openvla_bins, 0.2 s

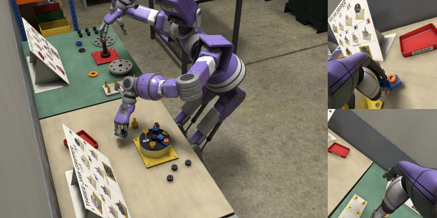R -246 -367 1834, 2 77 64, -90 29 -32, 96, tips 15 -12 123, 21 106 124, 4 106 125, -13 107 122. L -187 100 1686, 3 77 63, 38 -59 71, 17, tips 15 -32 124, 23 -64 125, 7 -64 125, -10 -43 55. Base. Camera 1211, -2 -77 -64

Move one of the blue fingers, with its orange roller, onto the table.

128 128 128 128 128 128 255 128 128 128 128 128 128 128 128 128 128 128 128 128 140 139 129 133 131 7 128 128 128 128 128 128 128 128 128 128 128 128 128 128 128
